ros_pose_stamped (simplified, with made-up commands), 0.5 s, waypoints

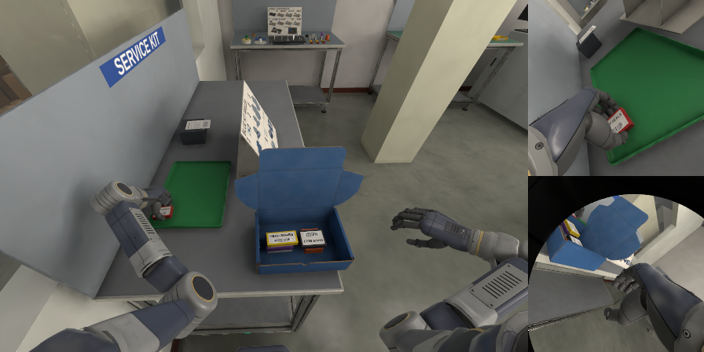R 401 -414 938, 41 27 -87, 57 67 48, 44, tips 15 18 125, 21 76 126, 4 77 126, -13 77 122, -27 79 109. L 563 320 873, 0 0 -100, -100 6 0, 40, tips 16 -18 124, 21 -75 126, 4 -72 125, -13 -69 122, -27 -70 109. Base. Camera 115 -5 1475, 71 -3 -71, -5 -100 0
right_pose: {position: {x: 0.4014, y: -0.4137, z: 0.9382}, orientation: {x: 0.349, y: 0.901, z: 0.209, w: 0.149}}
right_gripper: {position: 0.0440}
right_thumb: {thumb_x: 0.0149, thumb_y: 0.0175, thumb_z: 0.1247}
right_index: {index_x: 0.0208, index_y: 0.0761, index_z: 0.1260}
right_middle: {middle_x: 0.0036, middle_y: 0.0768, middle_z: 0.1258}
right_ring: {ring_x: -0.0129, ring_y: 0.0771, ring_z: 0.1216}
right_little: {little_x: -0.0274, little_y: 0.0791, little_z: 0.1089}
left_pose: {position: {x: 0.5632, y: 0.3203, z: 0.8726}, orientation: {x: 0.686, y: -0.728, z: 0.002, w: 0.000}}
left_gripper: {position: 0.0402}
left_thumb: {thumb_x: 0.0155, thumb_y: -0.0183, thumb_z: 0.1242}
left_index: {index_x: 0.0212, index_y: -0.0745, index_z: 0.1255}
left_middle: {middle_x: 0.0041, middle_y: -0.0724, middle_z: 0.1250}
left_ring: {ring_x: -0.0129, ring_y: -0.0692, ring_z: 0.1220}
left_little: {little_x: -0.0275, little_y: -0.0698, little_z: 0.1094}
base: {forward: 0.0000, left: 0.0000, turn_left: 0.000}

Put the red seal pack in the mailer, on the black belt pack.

right_pose: {position: {x: 0.4015, y: -0.4138, z: 0.9381}, orientation: {x: 0.349, y: 0.901, z: 0.210, w: 0.149}}
right_gripper: {position: 0.0438}
right_thumb: {thumb_x: 0.0151, thumb_y: 0.0180, thumb_z: 0.1247}
right_index: {index_x: 0.0208, index_y: 0.0763, index_z: 0.1260}
right_middle: {middle_x: 0.0036, middle_y: 0.0760, middle_z: 0.1257}
right_ring: {ring_x: -0.0129, ring_y: 0.0765, ring_z: 0.1216}
right_little: {little_x: -0.0274, little_y: 0.0793, little_z: 0.1089}
left_pose: {position: {x: 0.5611, y: 0.3183, z: 0.8891}, orientation: {x: 0.686, y: -0.728, z: 0.001, w: 0.000}}
left_gripper: {position: 0.0252}
left_thumb: {thumb_x: 0.0163, thumb_y: -0.0356, thumb_z: 0.1212}
left_index: {index_x: 0.0203, index_y: -0.0637, index_z: 0.1236}
left_middle: {middle_x: 0.0037, middle_y: -0.0676, middle_z: 0.1240}
left_ring: {ring_x: -0.0120, ring_y: -0.0649, ring_z: 0.1210}
left_little: {little_x: -0.0274, little_y: -0.0698, little_z: 0.1094}
